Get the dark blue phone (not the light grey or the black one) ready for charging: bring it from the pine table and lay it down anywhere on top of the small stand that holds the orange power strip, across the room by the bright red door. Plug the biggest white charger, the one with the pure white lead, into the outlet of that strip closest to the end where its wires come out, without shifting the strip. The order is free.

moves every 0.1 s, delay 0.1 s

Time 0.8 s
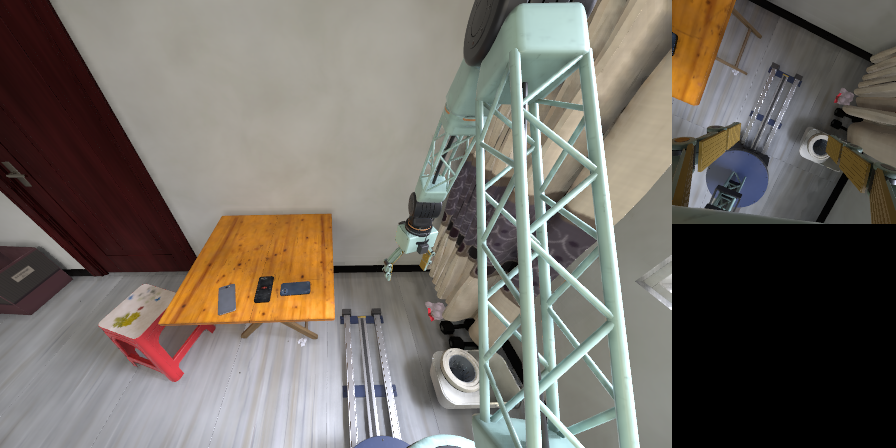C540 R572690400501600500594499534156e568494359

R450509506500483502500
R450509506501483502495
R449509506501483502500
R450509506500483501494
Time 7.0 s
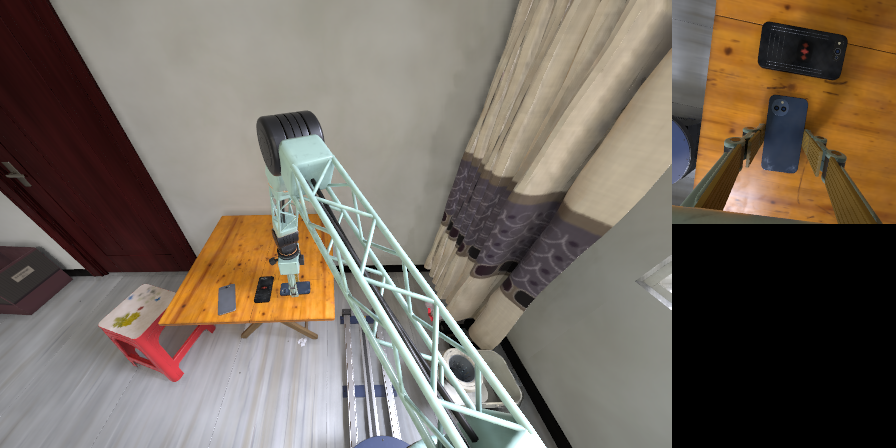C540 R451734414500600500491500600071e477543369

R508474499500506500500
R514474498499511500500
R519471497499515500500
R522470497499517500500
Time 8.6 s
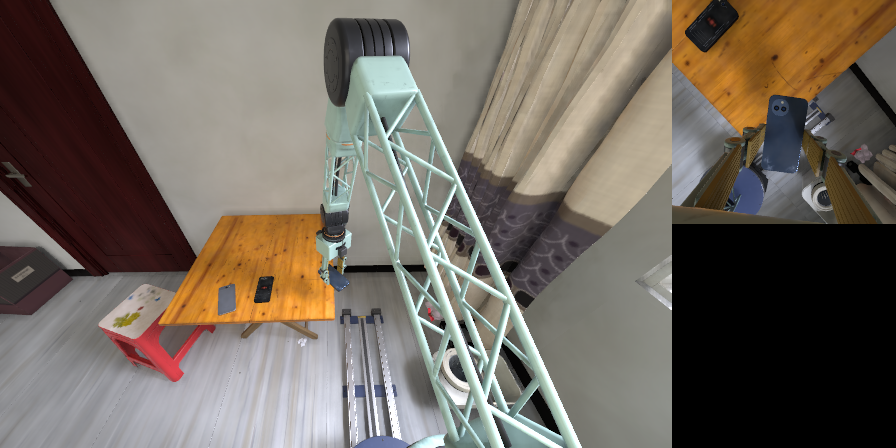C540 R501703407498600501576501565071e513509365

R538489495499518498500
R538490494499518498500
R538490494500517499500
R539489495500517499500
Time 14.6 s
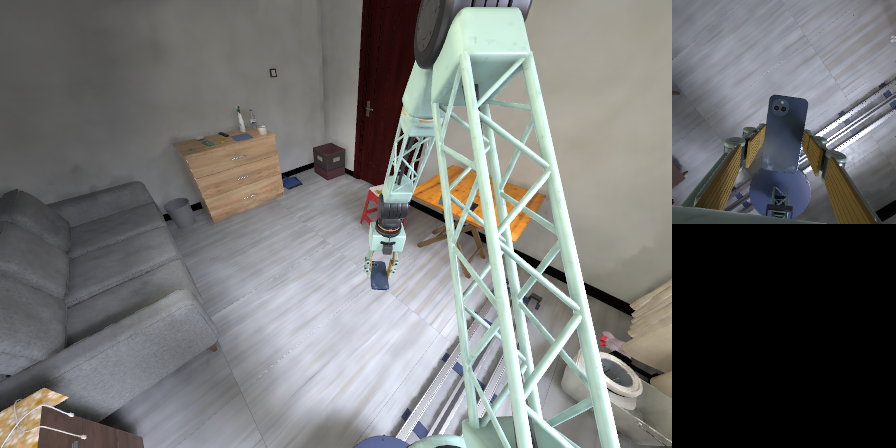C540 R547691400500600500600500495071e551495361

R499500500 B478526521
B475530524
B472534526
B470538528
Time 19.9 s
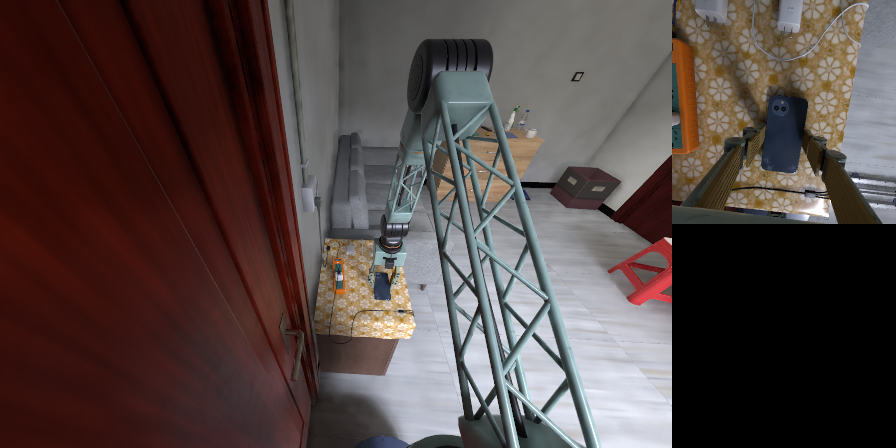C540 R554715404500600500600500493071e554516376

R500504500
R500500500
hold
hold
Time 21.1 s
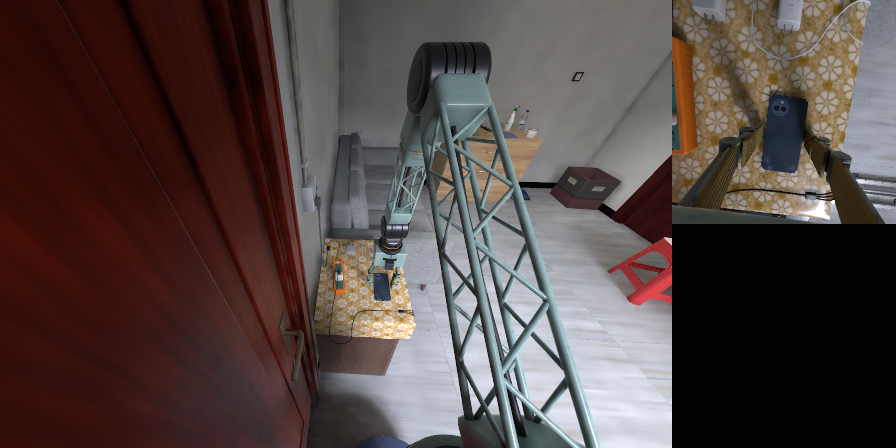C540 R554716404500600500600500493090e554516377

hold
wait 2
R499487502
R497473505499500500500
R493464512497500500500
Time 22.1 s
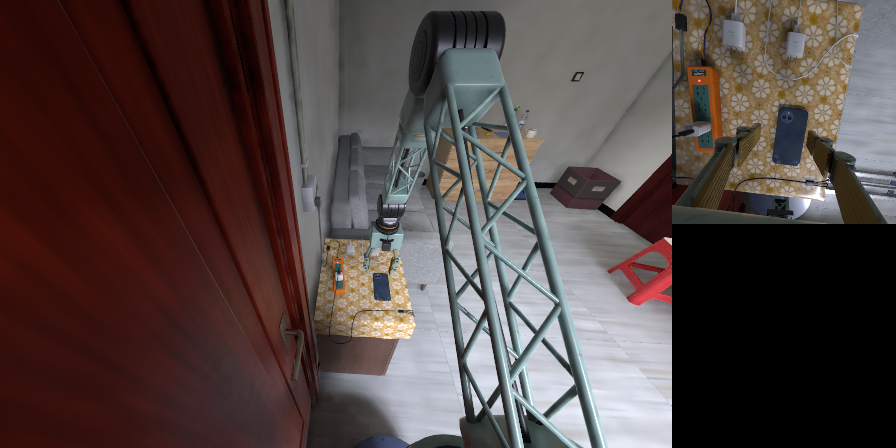C539 R548699416499600492600500493084e549510373

R476502545491500501497
R477503545491500501500
R477504545491500501500
R477503544492500501500
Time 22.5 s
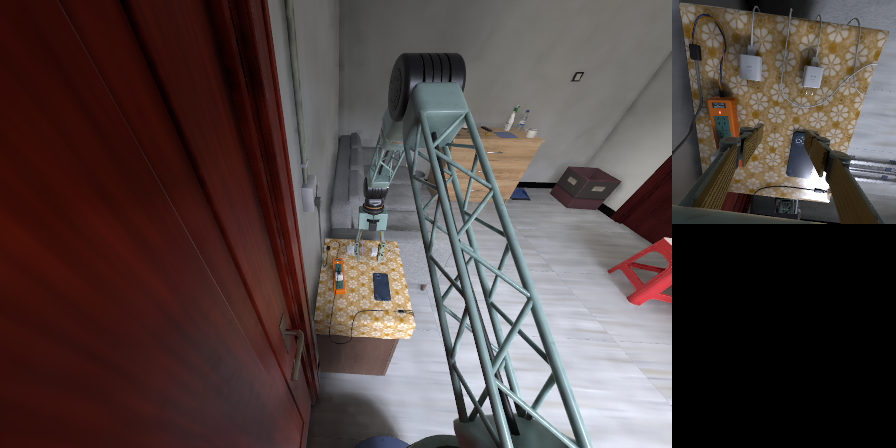C540 R539699433499597477600499493081e544523380

R478503543493500502495
R479504540493500502500
R481504537493501501500
R482504533494501501500
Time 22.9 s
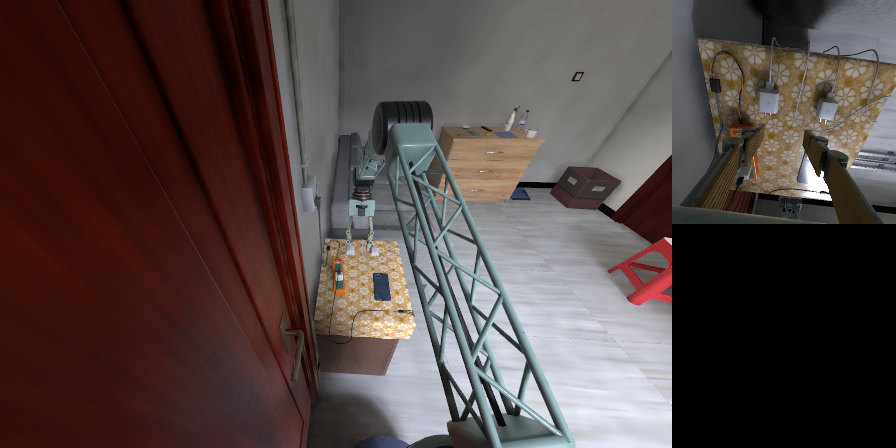C540 R528699453498593463600499493076e538552393

R485504528496500502500
R489504520497500502500
R495503509499500501503
R499503502500500501503
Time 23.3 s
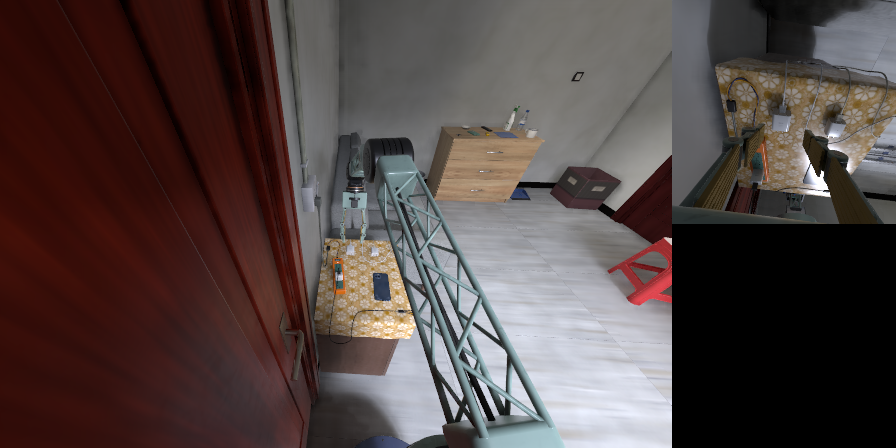C540 R522700464497590456600500493076e536569397

R501500500501501501503
R501500501501501500496
hold
hold
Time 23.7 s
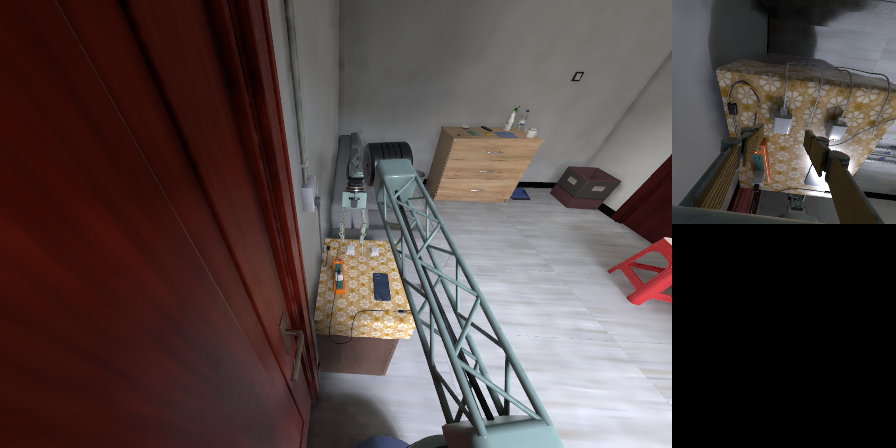C540 R522701464497590456600500492079e536569397

hold
R500501500500500500505
hold
hold
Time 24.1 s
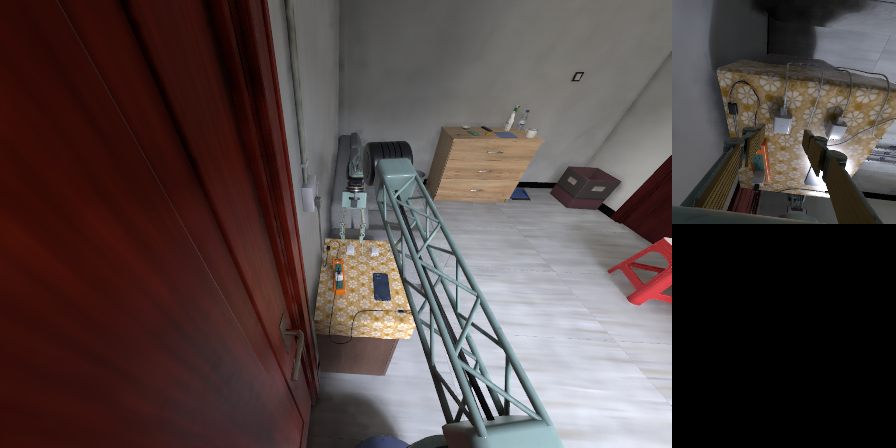C540 R522700464497590457600500492073e536568397

hold
R498508497500499500493
R496517495500498500490
R496521496
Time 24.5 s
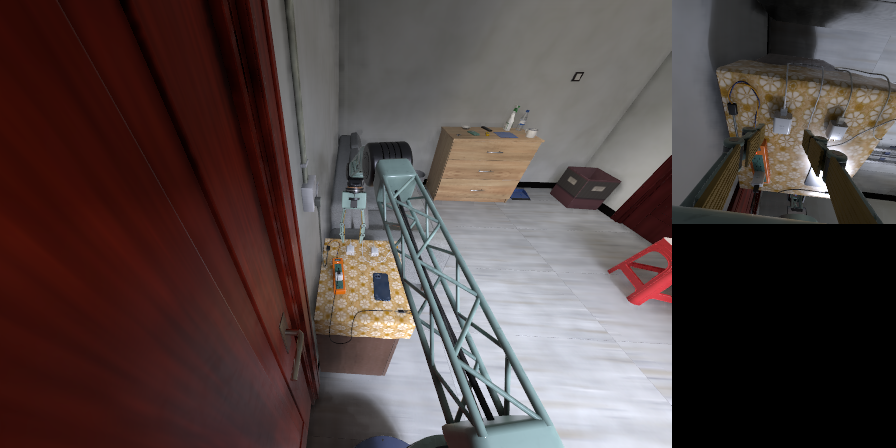C540 R522702464497590456600500493074e536569398

R498519497
R499518498
R499516499
R500509501
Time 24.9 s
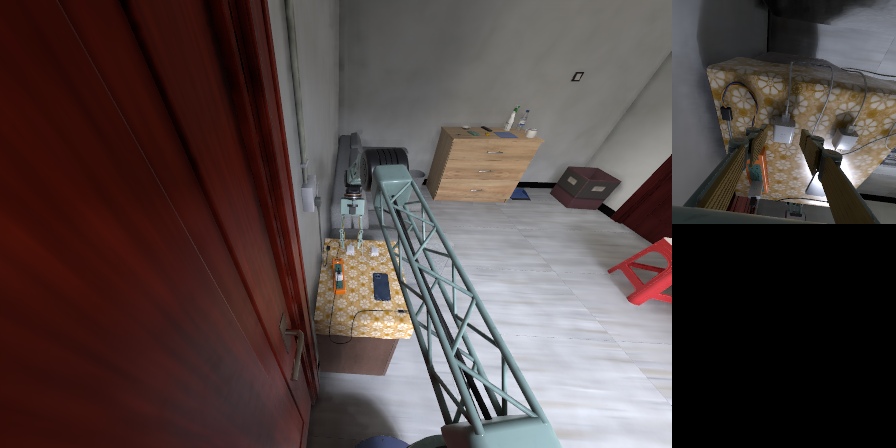C540 R521712462498590456600500494064e535576399

hold
R500500500
R500500499500500500460
R500500500500500500460
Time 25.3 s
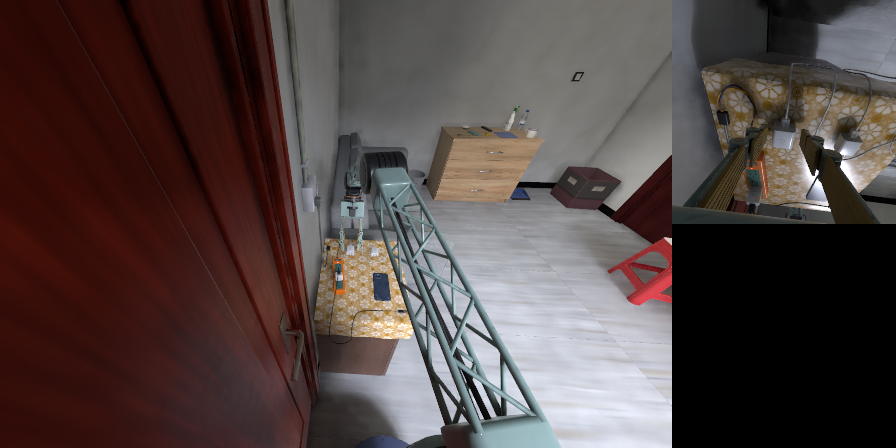C540 R521713462497590456600500494064e535576399

R500500500500500500460
R500500500500500500460
R500500500500500500460
R500500500500500500490
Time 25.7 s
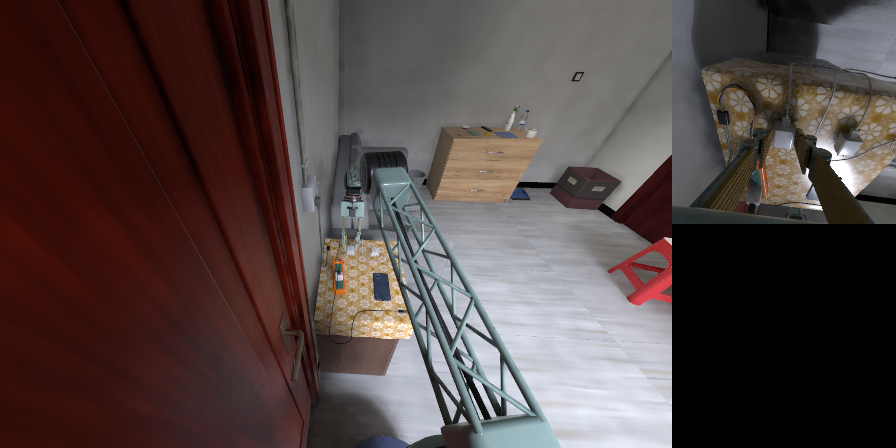C540 R521713462497590456600500494041e535576399

R500500500500500500490
R500501500500500500490
hold
hold
hold
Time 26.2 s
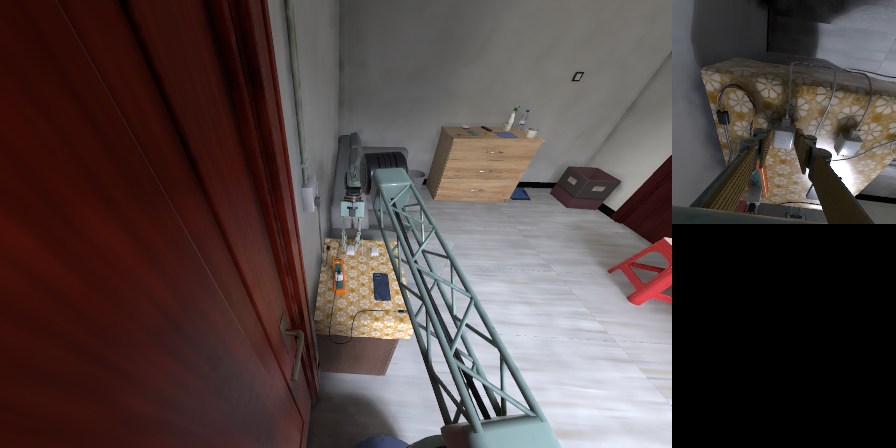C540 R521713462497590456600500494041e535576399

hold
R500501500
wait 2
R499491499
R498479498
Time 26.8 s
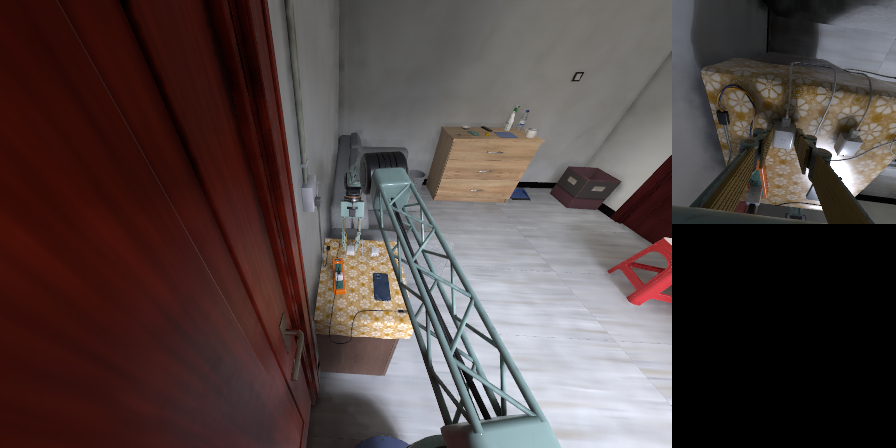C540 R521713462497590456600500494041e535576399

R495467493501499500500
R491463489502499500500
R487471485506499500500
R485482482510498500500
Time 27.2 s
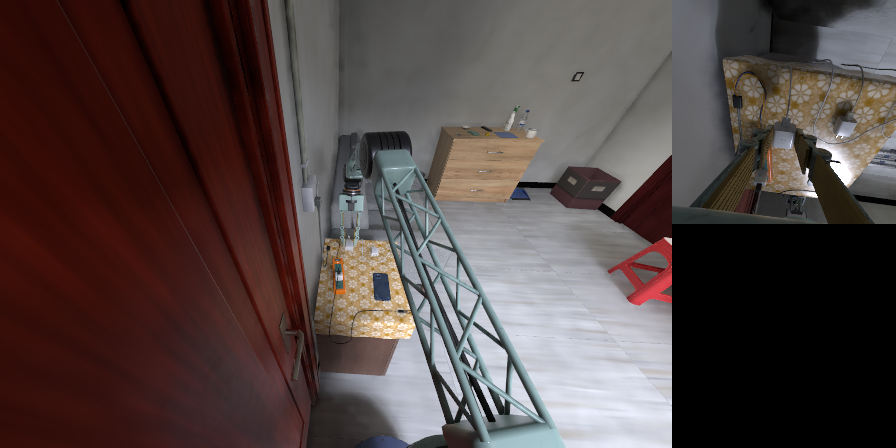C540 R518699458497592460600501495041e534561395

R484489480513497499500
R482491479515496499500
R481492478516496500500
R482493478516496500500
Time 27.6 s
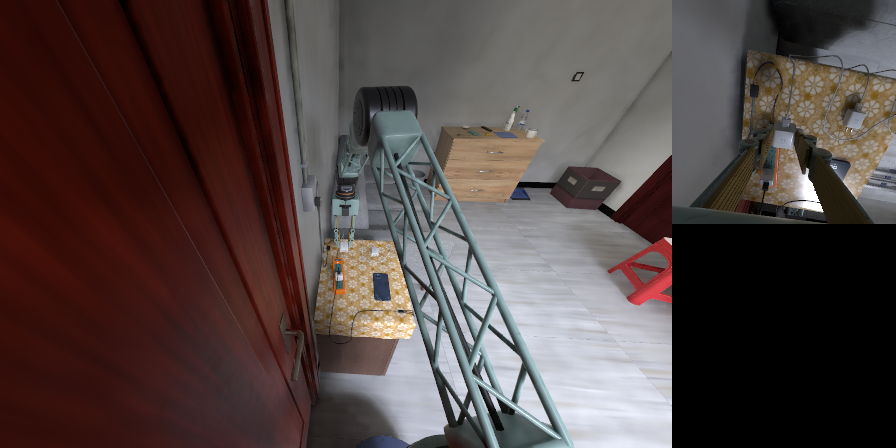C540 R509695448499599483600501501041e526528381

R484493480514496500500
R487494484510497500500
R491496490505498500500
R496499496501500500500
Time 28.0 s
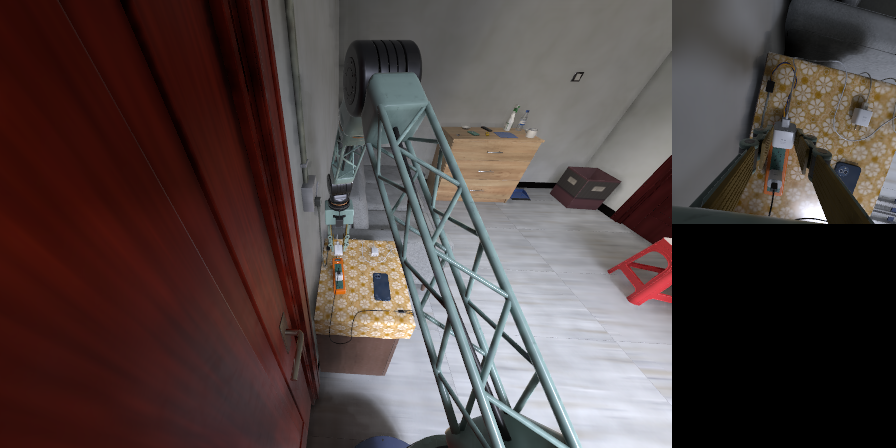C540 R504693441500600501600500505041e521514371

hold
hold
hold
hold
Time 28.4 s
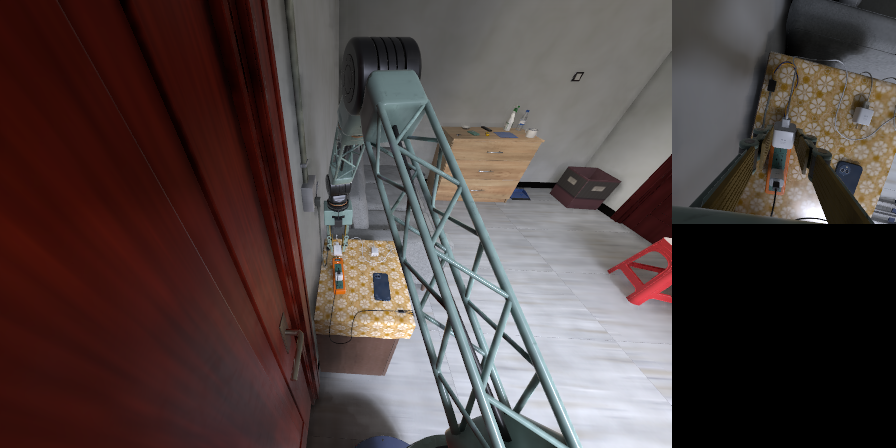C540 R503693441500600500600500505041e521515371

R501500498505501502500
R501500495509502503500
R500498493513502504500
R500498492515503505500
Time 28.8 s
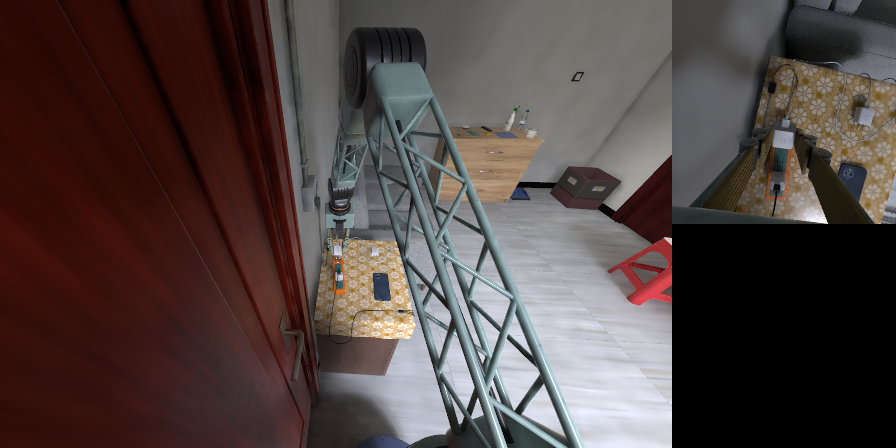C540 R503693439497600509600503503041e521512370

R500499490516503504500
R501499490516503503500
R500501490515503503500
R500501491516503502500
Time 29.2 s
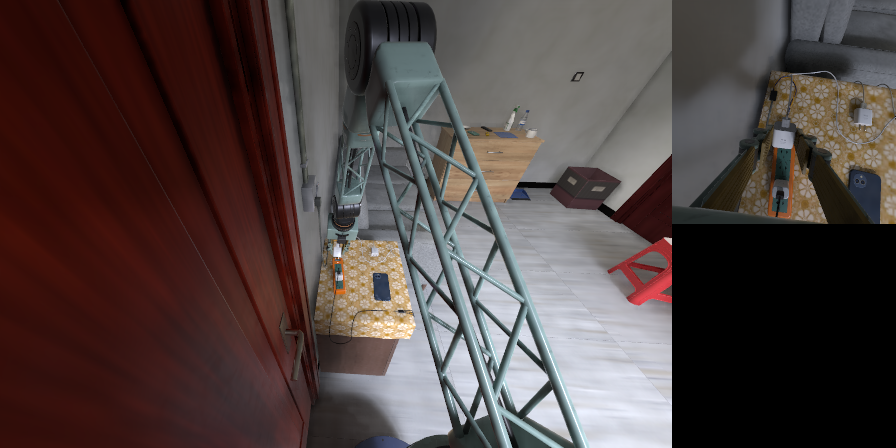C540 R503693435491593536600509500041e521504364

R501501491516503501500
R502502490517502500500
R501503490517502499500
R500504490517502498500
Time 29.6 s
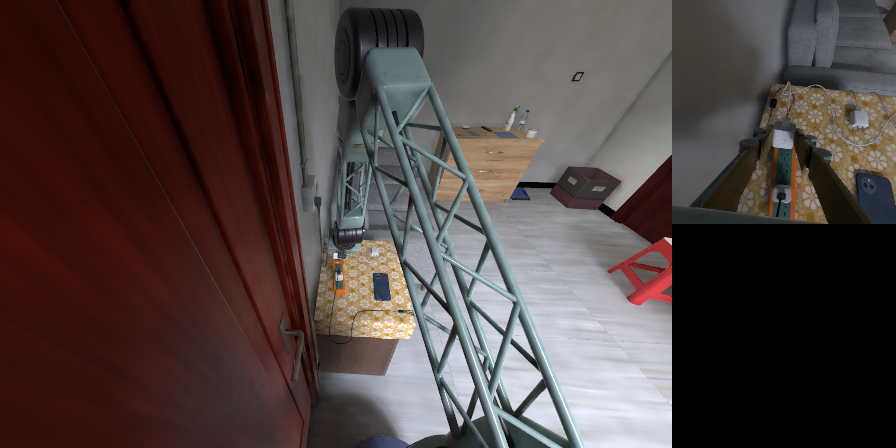C540 R504694431491582556599511499041e517506365

R501505491517501497500
R501505491518500497500
R500506491518500497500
R500506491518500496500
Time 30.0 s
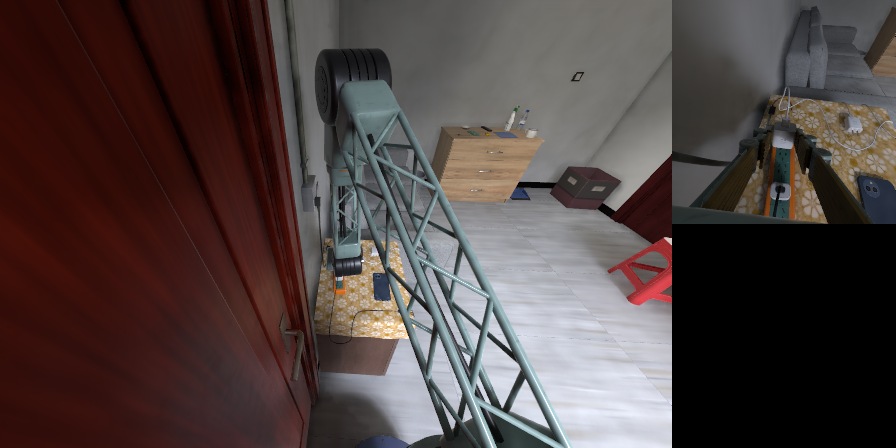C540 R504695427493567574600508501041e508519370

R500506492518499495500
R500507492517499495500
R499510494513499497500
R500512497509500498500
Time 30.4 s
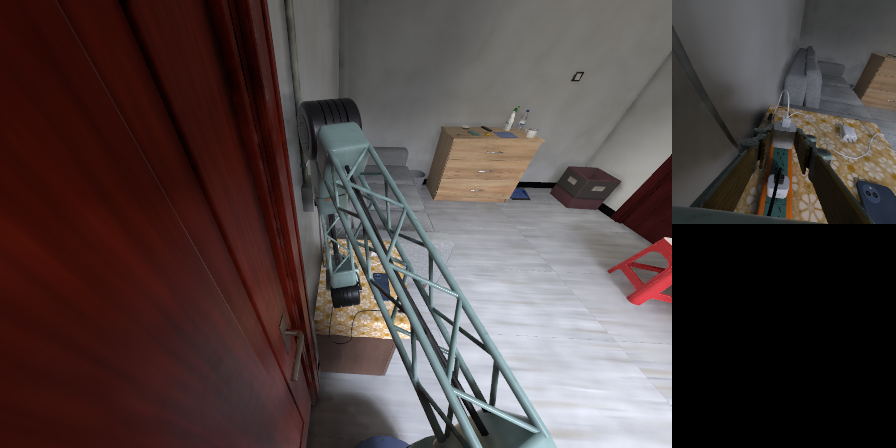C540 R504697422495549587600501505041e497539378

R500509499
hold
hold
hold
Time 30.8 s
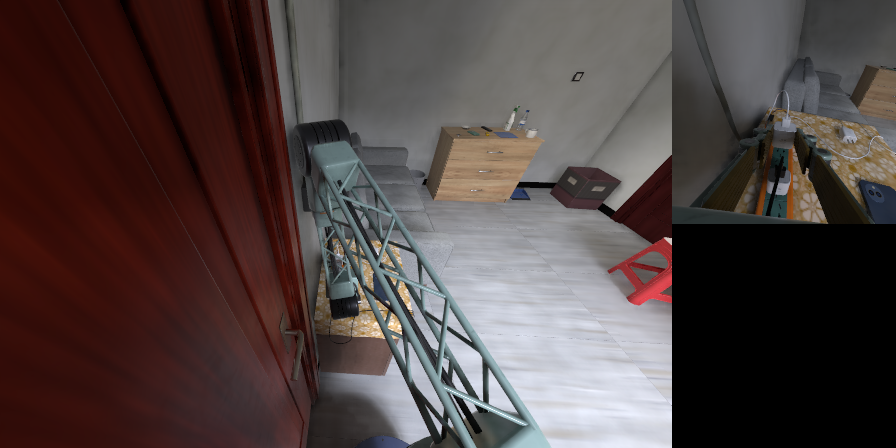C540 R504700422496544590600500505041e493551381

hold
hold
R500502500
R500503500
R499503500
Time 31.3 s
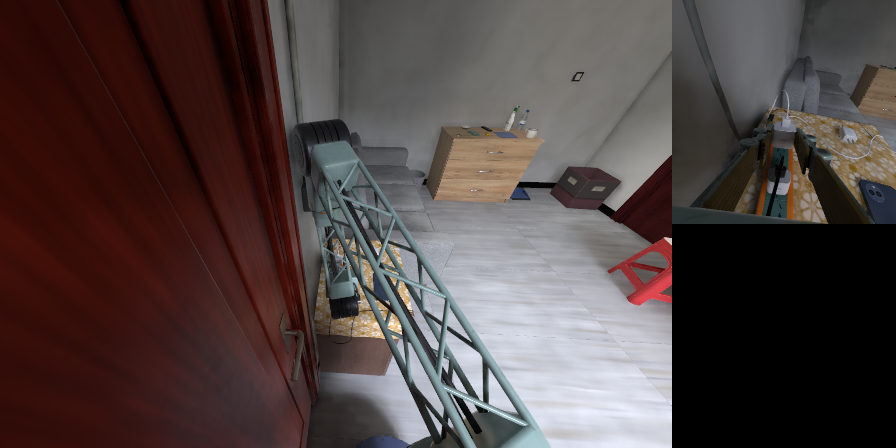C540 R504700422496544590600500504041e493552381

hold
hold
hold
hold
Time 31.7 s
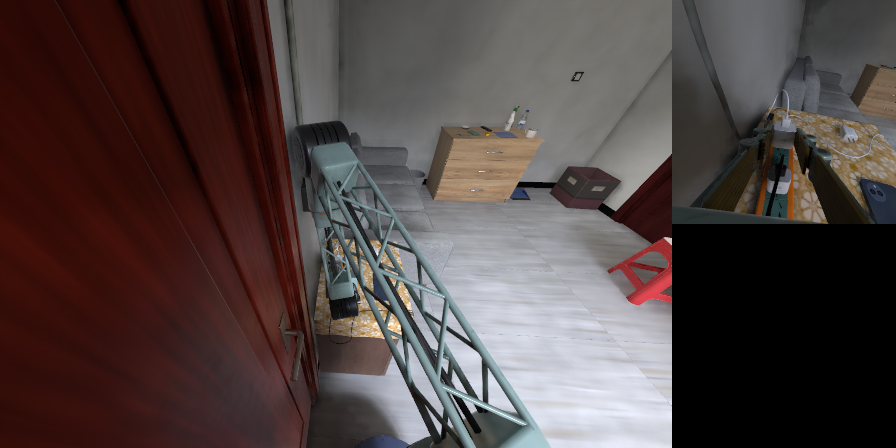C540 R504701422496544590600500504041e492552381

hold
hold
R500501500
hold
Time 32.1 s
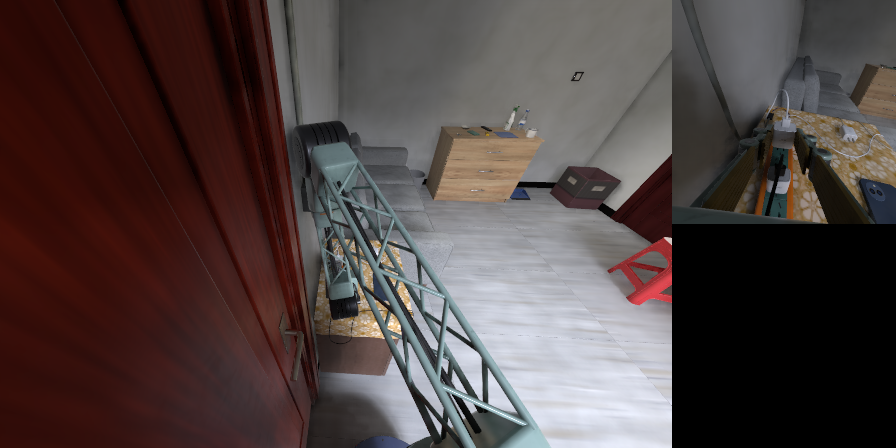C540 R504701422496544590600500504041e492552381

R498500500
hold
hold
hold
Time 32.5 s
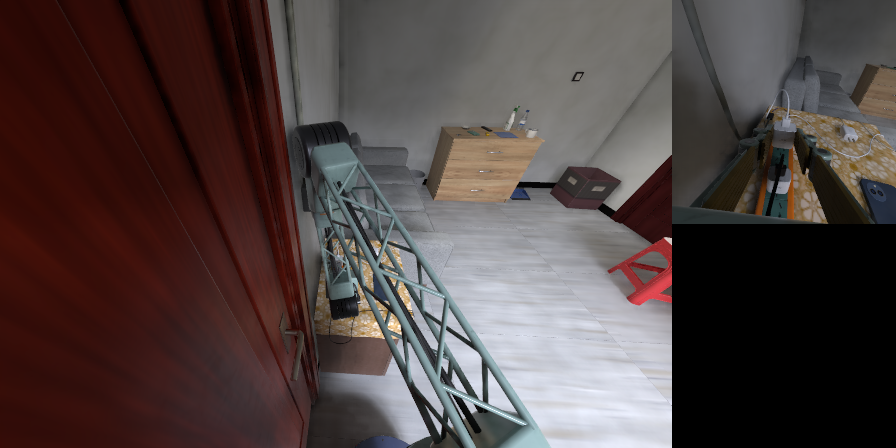C540 R504701422496544590600500505041e492552381

hold
hold
hold
hold
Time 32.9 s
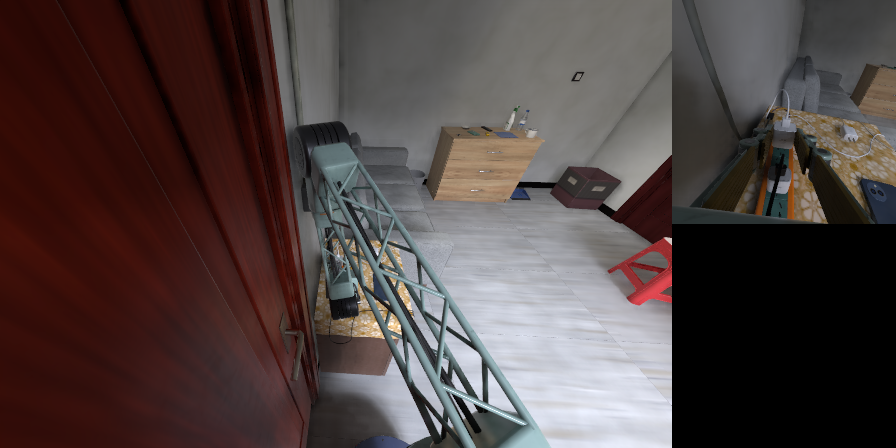C540 R504701422496544590600500505041e493552381

R500501500500500501500
R499503500
R500504500
hold
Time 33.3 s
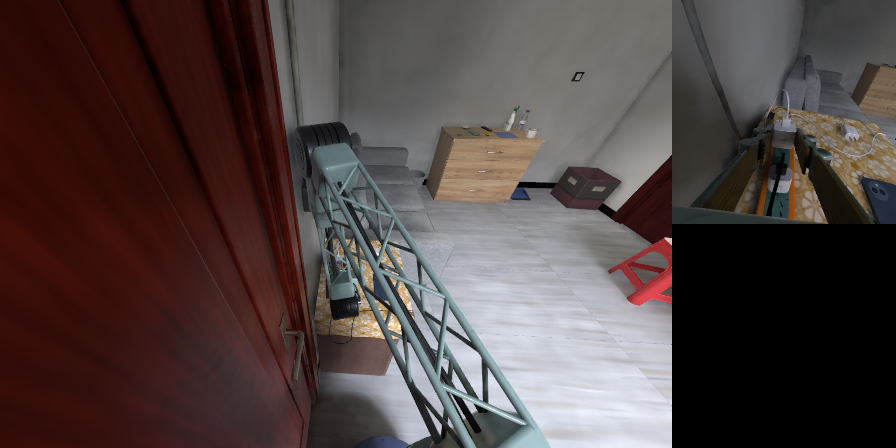C540 R504702422495544590600501505041e493553382

R500501500
hold
hold
hold
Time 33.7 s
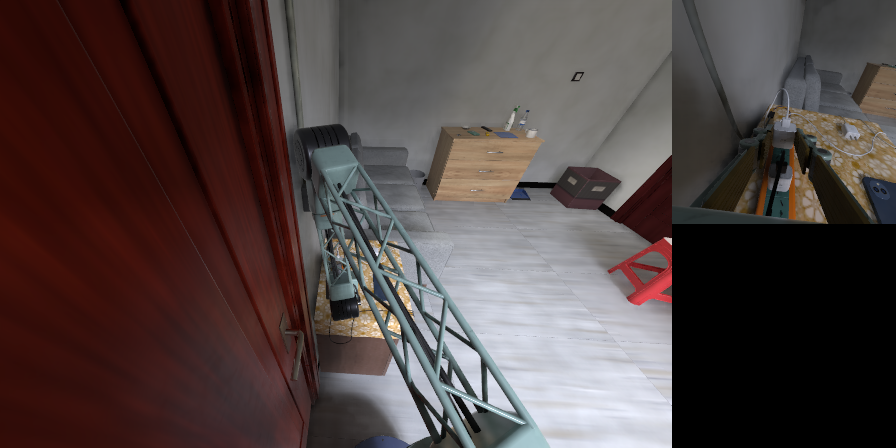C540 R504703422495544590600501505041e493554382

R501504500
R500508500
R500510500
R500510501
R500509500
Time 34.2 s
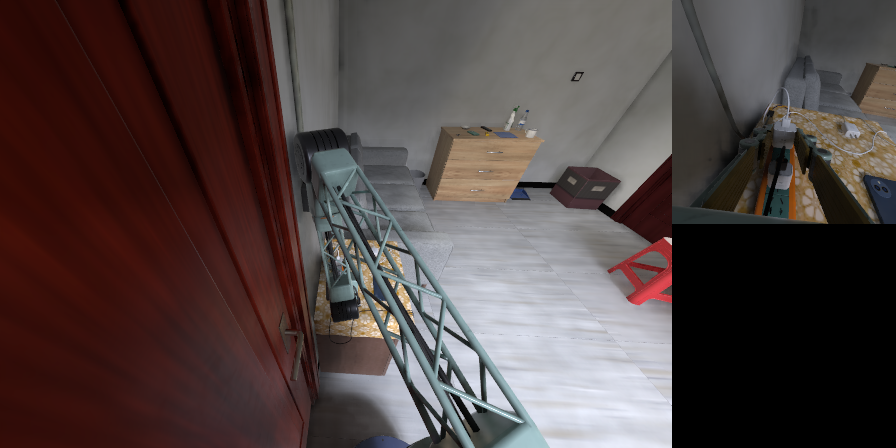C540 R504705422495543590600501505041e492557383

R498508499
hold
hold
hold
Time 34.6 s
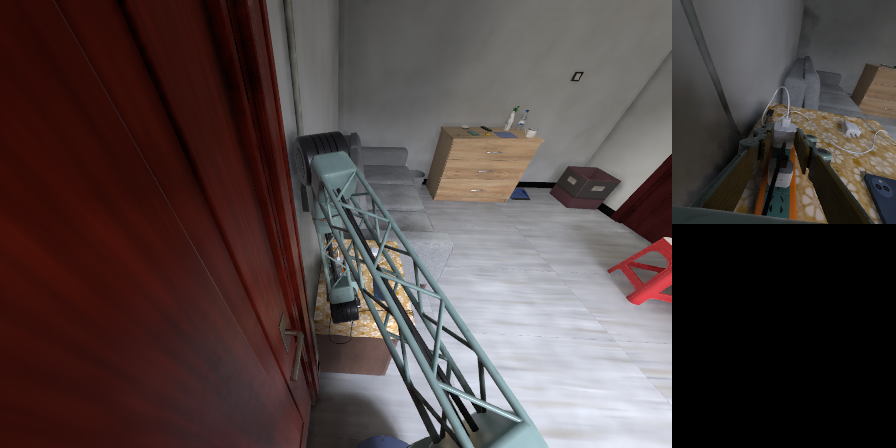C540 R504706422496543590600501504041e492559383

hold
R499500500500500500500
hold
R498501500
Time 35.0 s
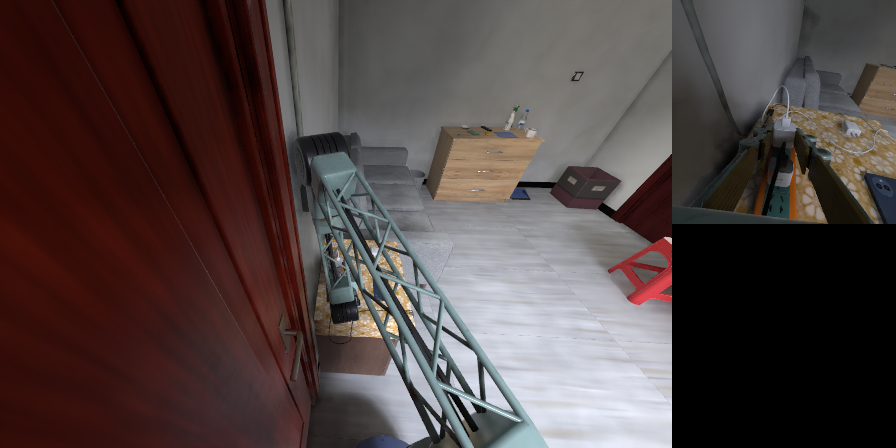C540 R504706422496543590600501504041e492559383

hold
hold
hold
R500500500500500500500
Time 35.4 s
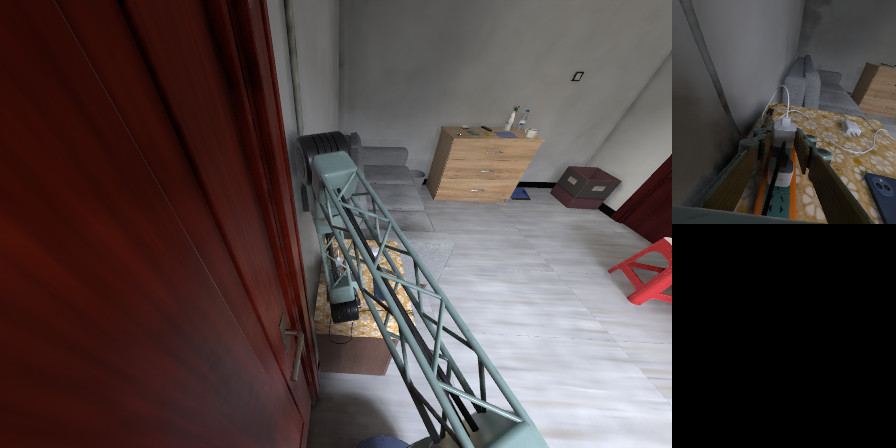C540 R505706422496543590600501504041e492559383

hold
hold
hold
hold
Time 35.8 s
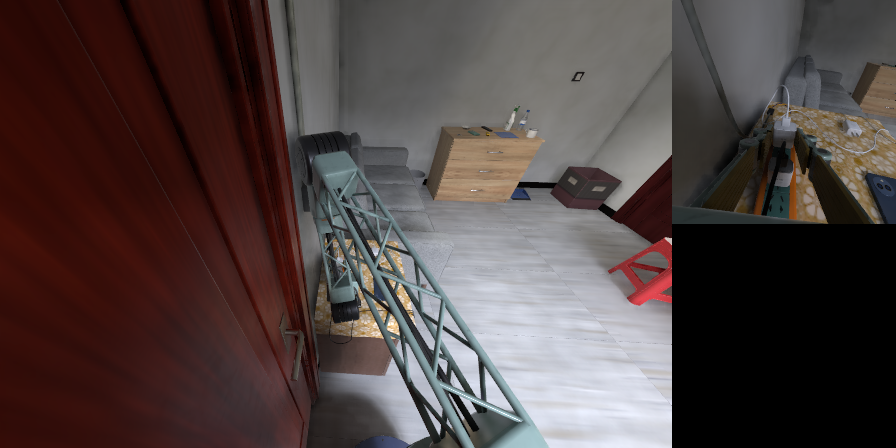C540 R505706422496543590600501504041e493558383

hold
hold
hold
R500500500500500500517
R500500500
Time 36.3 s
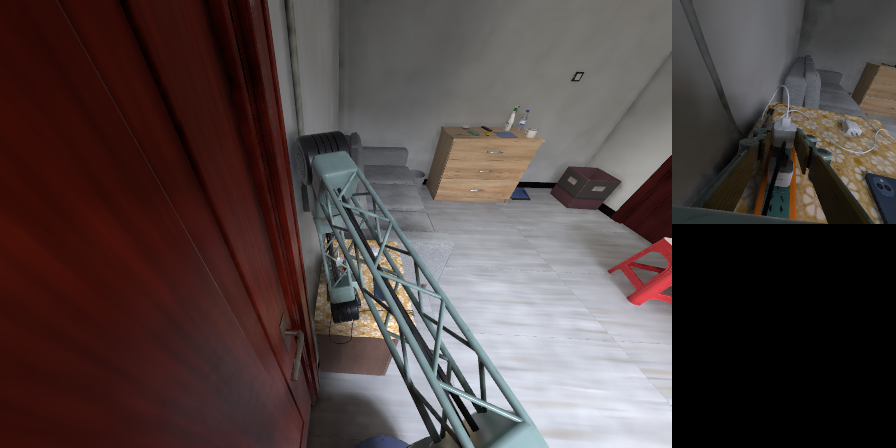C540 R505706422496544590600501504041e493558383

hold
hold
hold
hold
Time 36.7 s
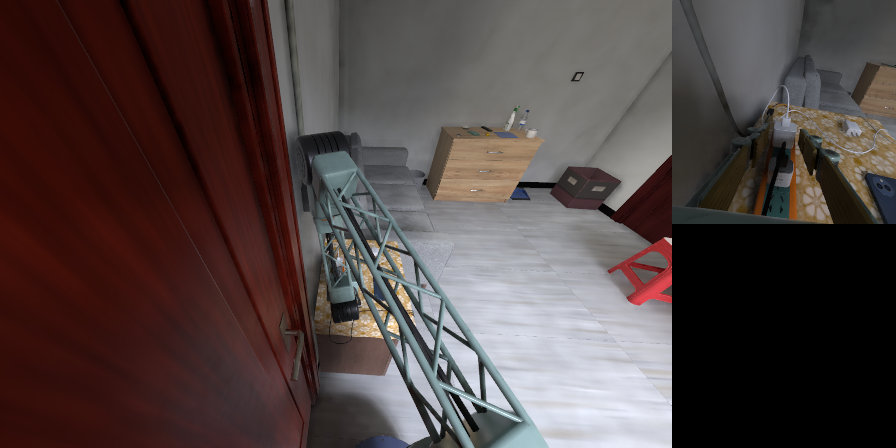C540 R505706422496543590600501504058e493558383

R499496499
R498487497
R498477496499499500503
R498470496
R501465496500500500507
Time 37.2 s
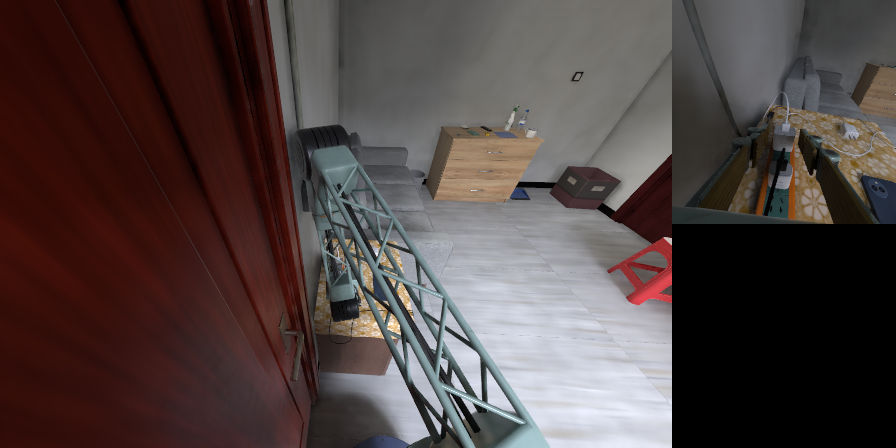C540 R504701421495544590600501505059e493552381

R500460496
R500461496500500500504
R500468497
R500480498
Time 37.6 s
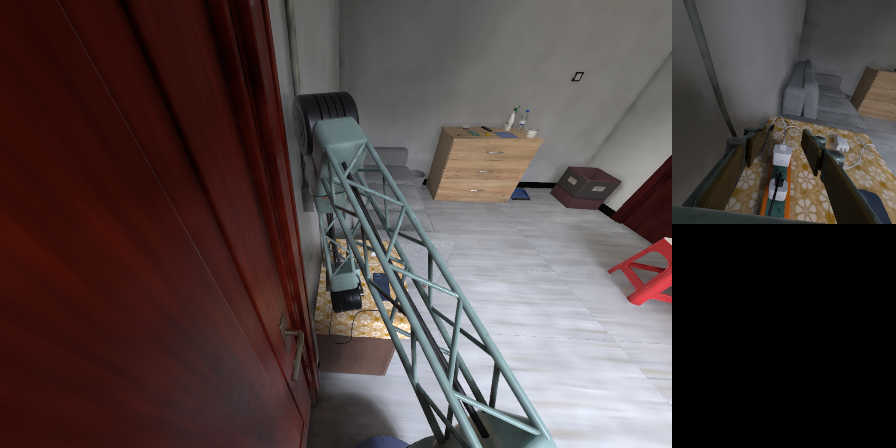C540 R504683419495544589600501505070e496530373

R500492500
R500499500
R500500500
hold
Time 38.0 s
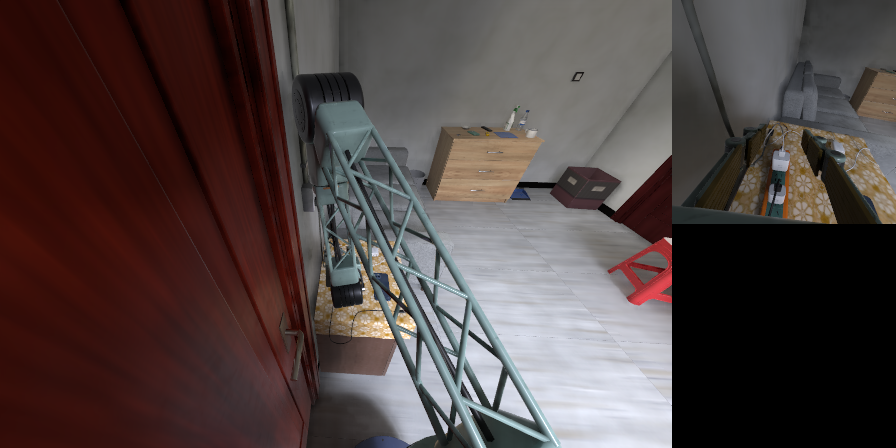C540 R504679419495544589600501505070e497527371

hold
hold
hold
hold
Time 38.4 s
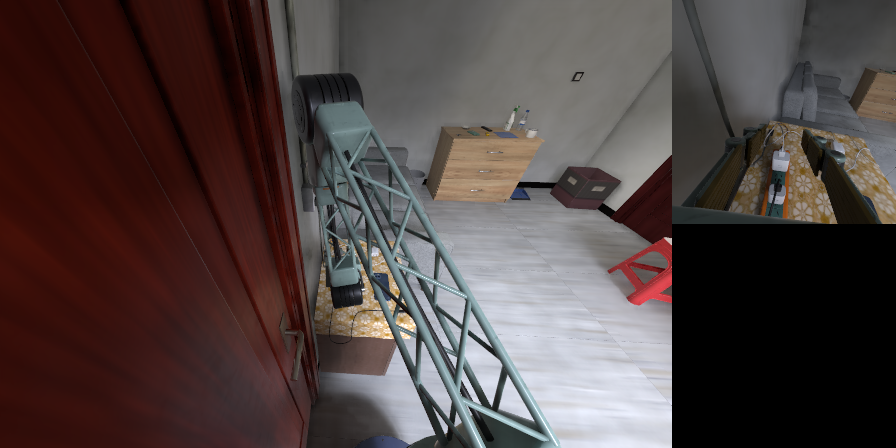C540 R504679419495544590600501505070e496528371

hold
hold
hold
hold
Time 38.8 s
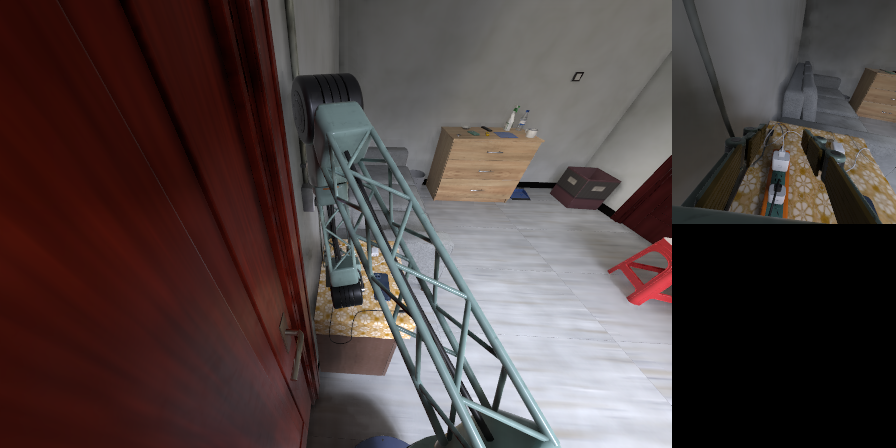C540 R504679419495544590600501505070e496528371

done
